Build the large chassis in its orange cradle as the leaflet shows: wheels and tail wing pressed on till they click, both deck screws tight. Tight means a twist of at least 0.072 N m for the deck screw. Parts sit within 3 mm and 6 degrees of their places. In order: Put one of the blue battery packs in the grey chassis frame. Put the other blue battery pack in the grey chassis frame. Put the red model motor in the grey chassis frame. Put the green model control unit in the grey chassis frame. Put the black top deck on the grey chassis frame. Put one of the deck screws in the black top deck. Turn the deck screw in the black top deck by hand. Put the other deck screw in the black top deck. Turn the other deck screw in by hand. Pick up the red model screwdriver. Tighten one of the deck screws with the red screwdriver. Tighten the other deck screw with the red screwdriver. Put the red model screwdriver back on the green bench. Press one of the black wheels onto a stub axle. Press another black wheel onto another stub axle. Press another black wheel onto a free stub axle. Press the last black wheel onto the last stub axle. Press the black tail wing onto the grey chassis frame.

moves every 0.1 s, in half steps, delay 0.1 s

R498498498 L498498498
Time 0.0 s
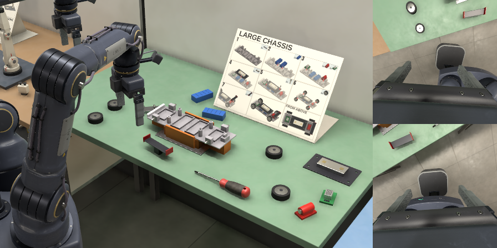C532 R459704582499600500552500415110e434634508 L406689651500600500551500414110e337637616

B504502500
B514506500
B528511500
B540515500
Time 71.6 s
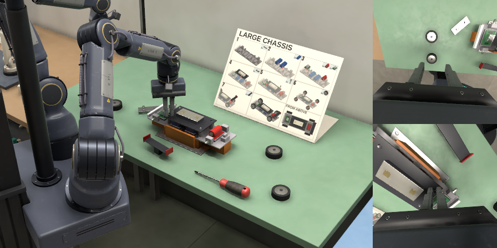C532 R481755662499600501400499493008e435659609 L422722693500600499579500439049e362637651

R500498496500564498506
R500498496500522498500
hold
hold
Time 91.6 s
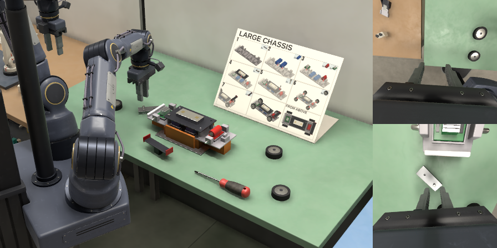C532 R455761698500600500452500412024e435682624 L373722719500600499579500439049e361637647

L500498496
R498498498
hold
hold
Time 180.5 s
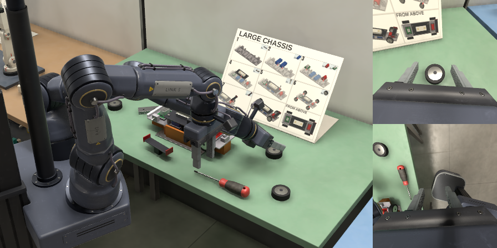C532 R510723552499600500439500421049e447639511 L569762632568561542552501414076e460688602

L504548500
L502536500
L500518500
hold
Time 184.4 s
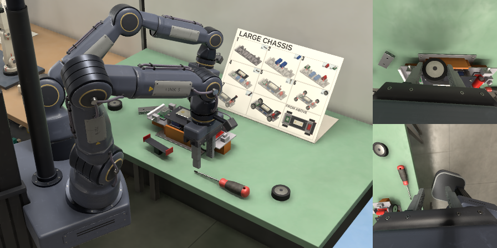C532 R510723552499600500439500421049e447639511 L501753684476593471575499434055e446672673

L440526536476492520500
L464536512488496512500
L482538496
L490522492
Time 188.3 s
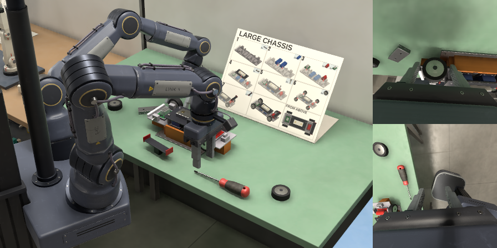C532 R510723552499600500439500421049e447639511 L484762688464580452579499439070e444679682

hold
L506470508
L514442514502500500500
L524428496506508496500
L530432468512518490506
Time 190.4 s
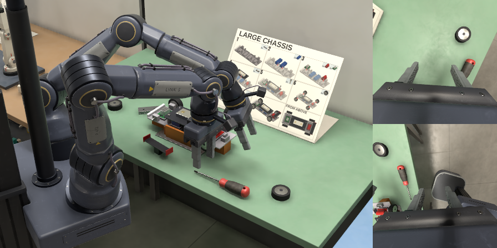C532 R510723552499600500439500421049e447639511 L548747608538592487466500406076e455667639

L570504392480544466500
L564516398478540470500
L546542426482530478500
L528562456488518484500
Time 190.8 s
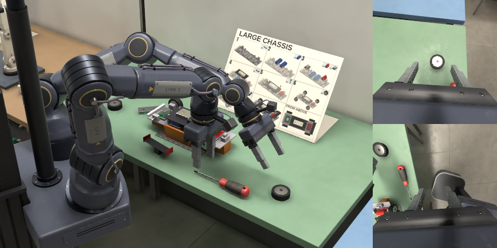C532 R510723552499600500439500421049e447639511 L564748584550577460437500422076e464683637

L512560482492508492500
L502550496
L498526502
hold
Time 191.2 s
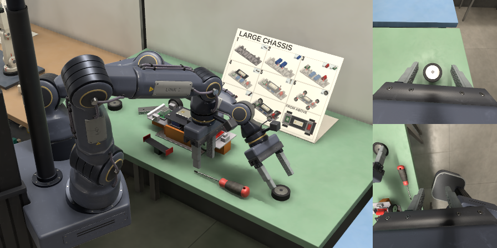C532 R510723552499600500439500421049e447639511 L568760578551571452431501428076e468697637

L498500502
hold
L498502502
L500520502
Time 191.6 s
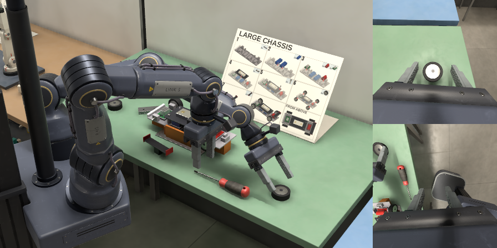C532 R510723552499600500439500421049e447639511 L568762578551571452431501428076e469698637

L502540500
L504546500
L502536502
L498520502
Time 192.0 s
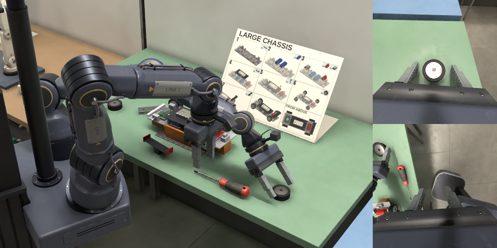C532 R510723552499600500439500421049e447639511 L569769578551571452431500428076e470703636

L498504500
hold
L498498500500500500460
L498498502500500500460
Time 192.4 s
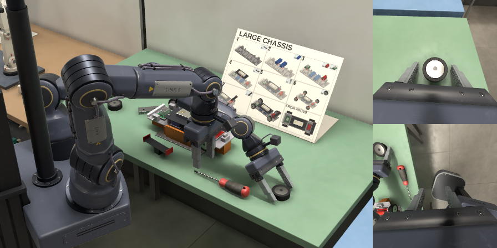C532 R510723552499600500439500421049e447639511 L569772578551571452431500428076e470706636

L496498500500500500460
L496498500500500500460
L496498500500500500460
L498498500500500500490
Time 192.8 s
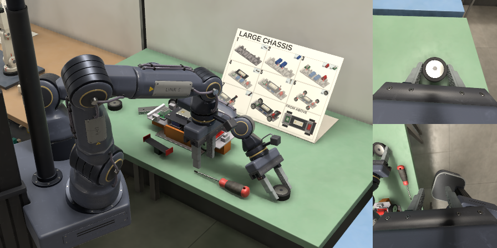C532 R510723552499600500439500421049e447639511 L569772578551571452431500428055e470706635

L498494500500500500490
L496478500500500498490
L496458500
L498444500500500500500
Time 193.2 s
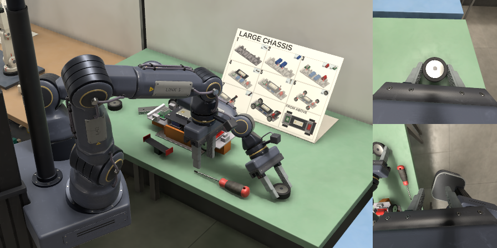C532 R510723552499600500439500421049e447639511 L569769578551571452431501428055e470704636

L498438500
L496460502
L496484500
hold
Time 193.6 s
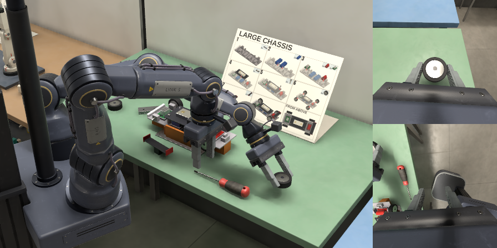C532 R510723552499600500439500421049e447639511 L569760578551571452431501428055e469698636

L498498500
hold
hold
hold
L496468502500502500500
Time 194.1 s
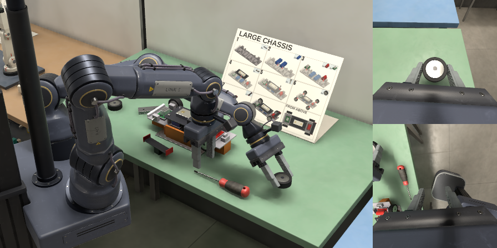C532 R510723552499600500439500421049e447639511 L569760578551571452431501428055e469698636

L490440506502506502500
L466426520506518510500
L438434536512530518500
L412460552518544526500e490476536
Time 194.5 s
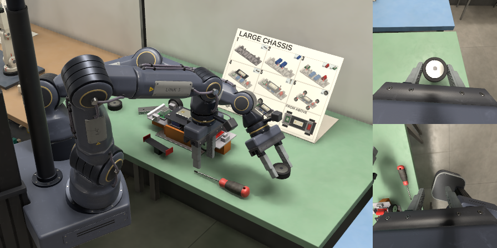C532 R510723552499600500439500421049e447639511 L566750579546574450426500432055e467692638

L390484564524556532500
L380498574530560534500
L378502576532560532500
L378502578536560530500
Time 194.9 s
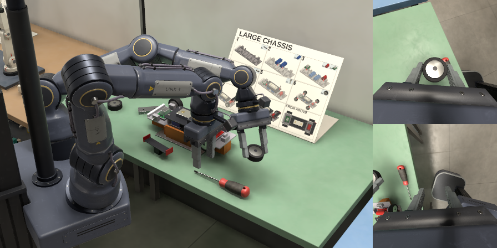C532 R510723552499600500439500421049e447639511 L542745594506589456406490467055e464685646

L380502582538558526500
L384502584540556522500
L388500586542554520500
L390498586544554516500
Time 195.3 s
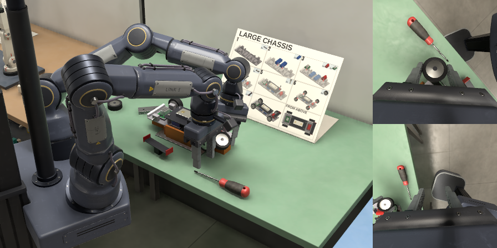C532 R510723552499600500439500421049e447639511 L520746609479596481402479500055e460677648

L392498586546554512500
L396498586546550506500e452440512
L398496584546550502500
L398494584546548498500
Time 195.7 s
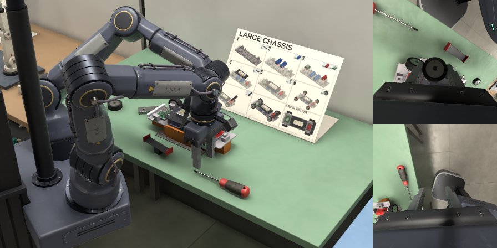C532 R510723552499600500439500421049e447640511 L495745629473592528411465530055e447661652

L400492582544548492500
L402494582542546488500
L402496582542544484500
L410508574538542480500
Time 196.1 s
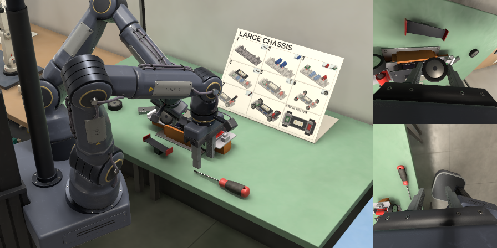C532 R510723552499600500439500421049e447640511 L477744644491581559421459545055e435650652

L420526564532536480500e474482498
L450550540518522488500
L480568518506508496500
L500564510
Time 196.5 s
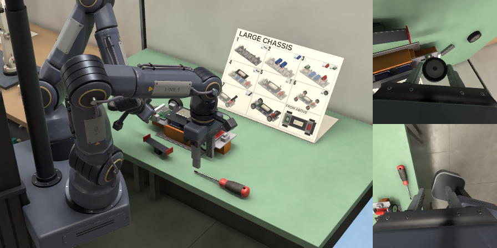C532 R509722552499600500439500421049e447640512 L461750657518565574428457555055e430646651

L506548510
L504524508
hold
L496500500
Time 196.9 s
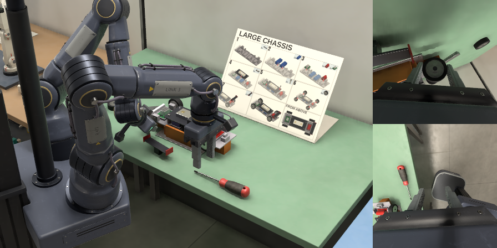C532 R510723552499600500439500421049e447640512 L462761659518565574428457555055e440653650

hold
hold
L502500506502502500500
L506504510
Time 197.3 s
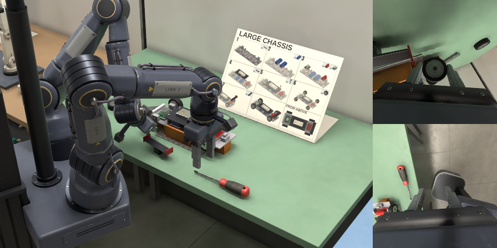C532 R510723552499600500439500421049e447640512 L462761659518565574428457555055e440653650

L506502512
L504500510500500498500
L502498508
L502500506
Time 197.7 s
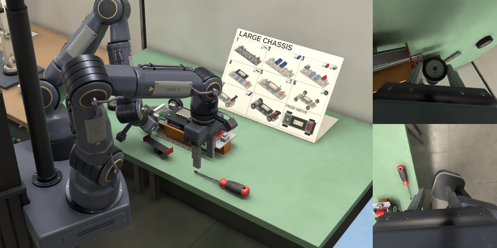C532 R510723552499600500439500421049e447640512 L464761661519564574428457555055e441654651

hold
hold
hold
L502498506
L506498512
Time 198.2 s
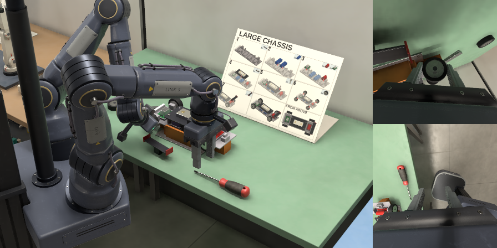C532 R510723552499600500439500421049e447640512 L465762662519564575428457555055e441654651

L508498516
L508498514
L508498512
hold
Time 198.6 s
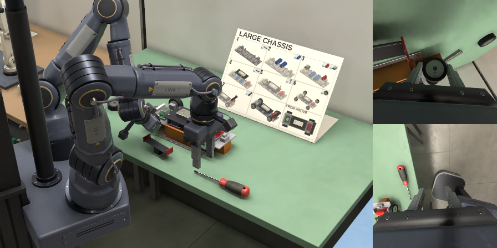C532 R509723552499600500439500421049e447640512 L465761664519565574429457555055e440654653

hold
L504500506
L502500502
L498500498
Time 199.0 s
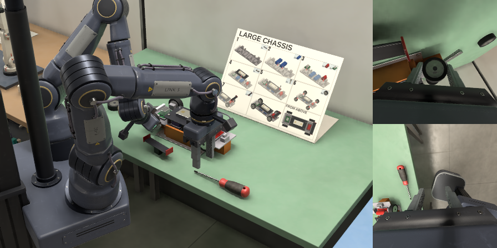C532 R509723552499600500439500421049e447640512 L465762664519564574429457555055e440654653

L496498496
hold
hold
hold
L498500498500500500515
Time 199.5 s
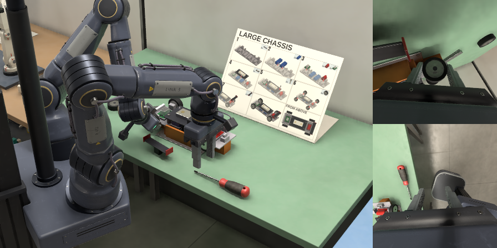C532 R510723552499600500439500421049e447640512 L465761663518564574428457555055e440654652

hold
L500500500
hold
L498498500
hold
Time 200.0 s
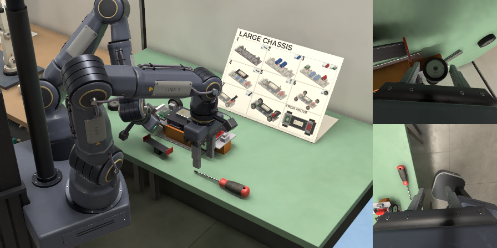C532 R510723552499600500439500421049e447640511 L466762663518564574428457555070e440654652

hold
hold
L490470492
L482440484
L480416492496496502500
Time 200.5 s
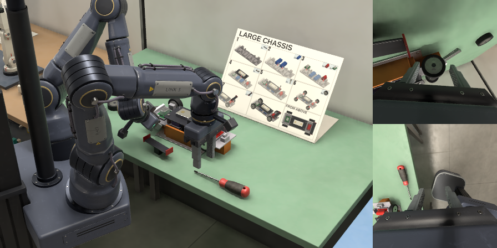C532 R510723552499600500439500421049e447640511 L464757662518564574428457555070e438652652

L480410508490490510506
L468436530476480518500
L454476546464472526500
L448496552456466526500
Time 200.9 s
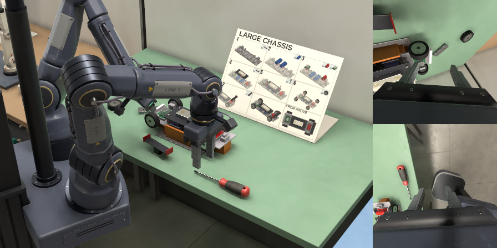C532 R510723552499600500439500421049e447640512 L457743667500577564426457552077e413641661

L448502550452462524500
L448502546452462518500
L450504544450460514500
L452502544448458510500
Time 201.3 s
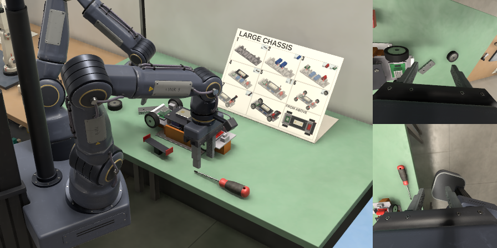C532 R510723552499600500439500421049e447640512 L448743675477591534419463546077e402641667

L456500544446456506500
L458500542448456500500
L460498542448454496500
L464498542448454494500
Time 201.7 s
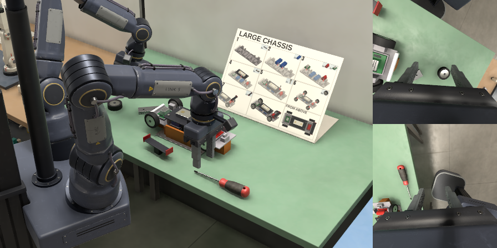C532 R510723552499600500439500421049e447640512 L439743685471595486407476529077e394643674

L466498542448452490500
L468500544450448486500
L468502546452446482500
L472516546454448480500
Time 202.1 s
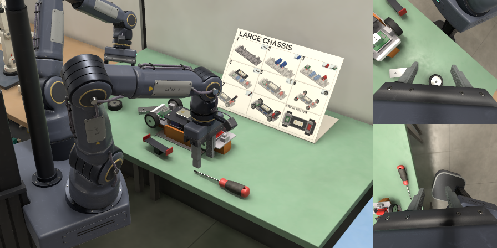C532 R510723553499600500439500421049e447640511 L431743696498580440400493494077e388650685

L476534544458450478500
L482556534468460482500
L486570522478474488500
L492564508490488494500
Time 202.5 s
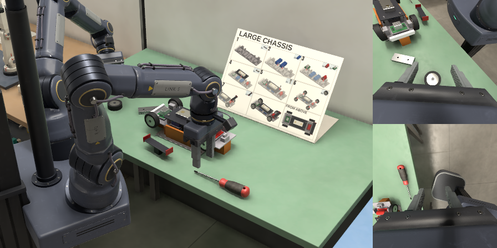C532 R509722553499600500439500421049e447640512 L427752704526563426405500467077e385659696

L496552500
L500528496
hold
hold
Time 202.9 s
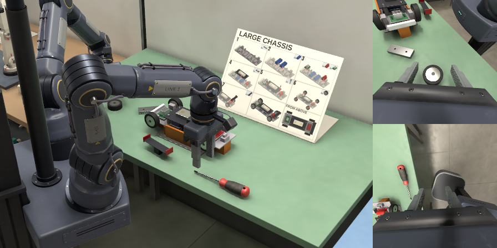C532 R510722553499600500439500421049e447640512 L427762704529560426407501464077e385668702

hold
hold
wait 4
L500522498
L500544498
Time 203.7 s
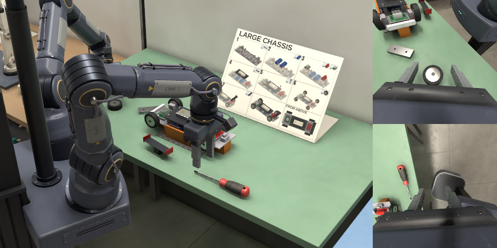C532 R510722553499600500439500421049e447640512 L427762704529560426407501464077e385667702

L500546500
L500536500
L500520498
hold
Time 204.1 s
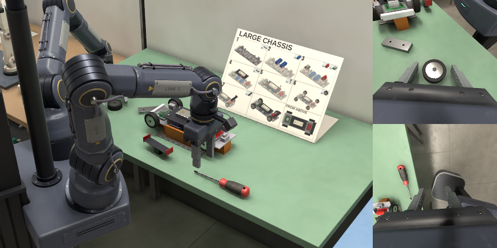C532 R510722553499600500439500421049e447640512 L427771704529560426407501464077e387673706

hold
L498498498500500500460
L500498498500500500460
L500498500500500500460
hold
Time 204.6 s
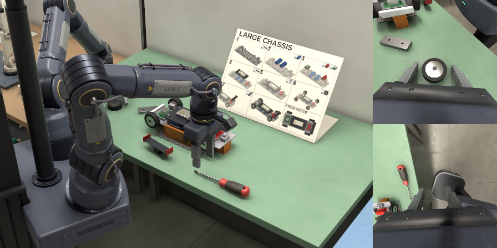C532 R509722553499600500439500421049e447640511 L427771704529560426407501464077e387674706

hold
L498498498500500500460
L498498498500500500490
L498498498502500500490
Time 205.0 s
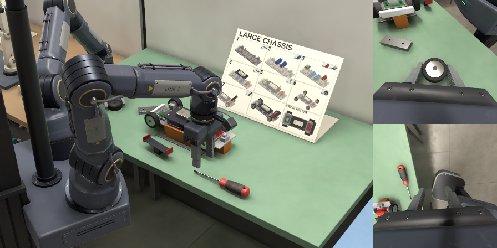C532 R509722553499600500439500421049e447640511 L427771704529560426407501464055e387674706

L498496498502500500490
L500480498
L500460498
L500444498
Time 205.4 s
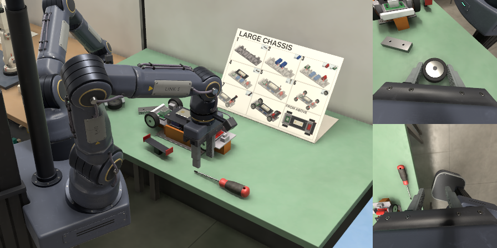C532 R509722553499600500439500421049e447640511 L427769704529561426407501464055e386673705

L498440498
L498460498498500500500
hold
hold
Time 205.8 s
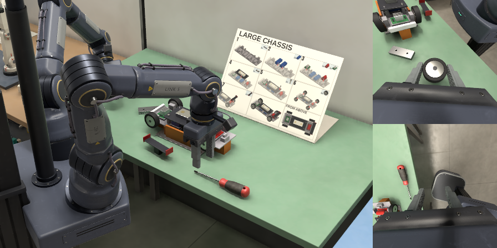C532 R509723552499600500439500421049e447640512 L427759704529561426407501464055e385666701

hold
L500470498
L506440496502498502500
L524424490508494506500
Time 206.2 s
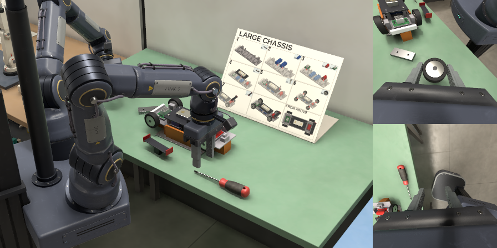C532 R509722553499600500439500421049e447640511 L428753704529561426407500464055e384662698

L546426482512490512500
L574446472516482524500
L596474464520476532500
L604492460518472536500
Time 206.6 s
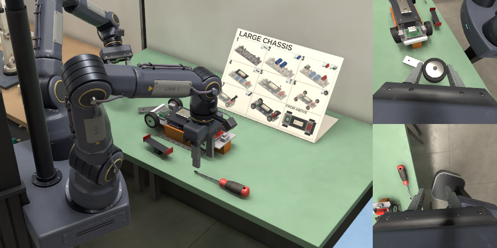C532 R509723553499600500439500421049e447640512 L443742699526574437413490452055e388652688

L606498456516468540500
L602502456512468542500
L600502456506466542500
L602500454502464544500
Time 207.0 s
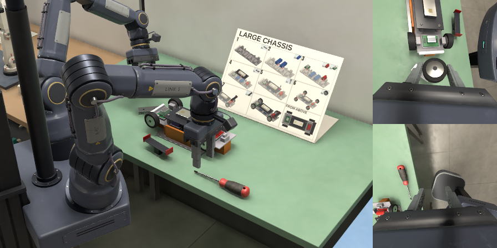C532 R510723553499600500439500421049e447640512 L463743691516584448430473434055e397650684

L600500452498462546500
L604498448492460546500
L604498448488458544500
L604496448484456542500
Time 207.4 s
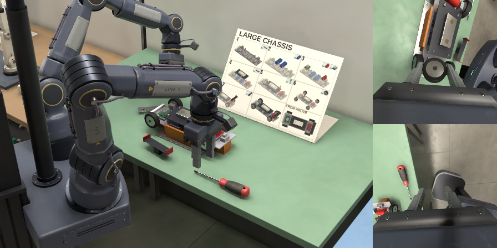C532 R510723552499600500439500421049e447640511 L488743679500585447469449420055e424658682

L604496446478454542500
L606496444474452540500
L606494446472452536500
L608494446470450534500
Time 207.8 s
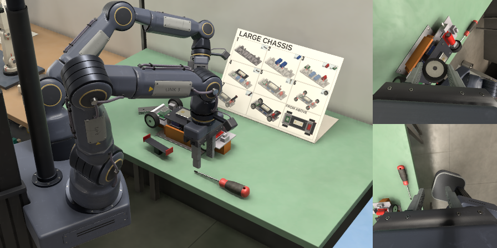C532 R510723552499600500439500421049e446640511 L509742669496575434509434425055e440671680

L608498448466448530500
L598520454468450524500
L584542464472456520500
L550562480482472510500
